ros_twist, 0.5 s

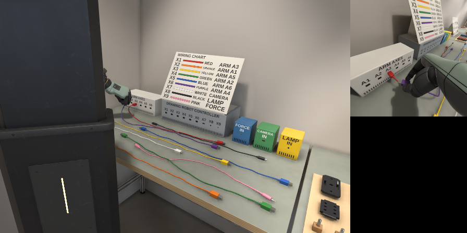R 620 -225 87, 45 -20 -87, -42 -91 -1, 2, tips 20 42 149, 22 72 150, 8 54 76, -14 52 67. Base. Camera -678 -115 493, 89 -30 -36, -30 -95 4

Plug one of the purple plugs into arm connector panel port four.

twist: {linear: {x: 0.003, y: -0.094, z: -0.034}, angular: {x: -0.01, y: 0.02, z: -0.90}}
gripper: {position: 0.001}
thumb: {thumb_x: 0.000, thumb_y: 0.000, thumb_z: 0.000}
index: {index_x: 0.000, index_y: 0.000, index_z: 0.000}
middle: {middle_x: 0.000, middle_y: 0.000, middle_z: 0.000}
ring: {ring_x: 0.000, ring_y: 0.000, ring_z: 0.000}
cmd_vel: {linear: {x: 0.000, y: 0.000}, angular: {z: 0.000}}
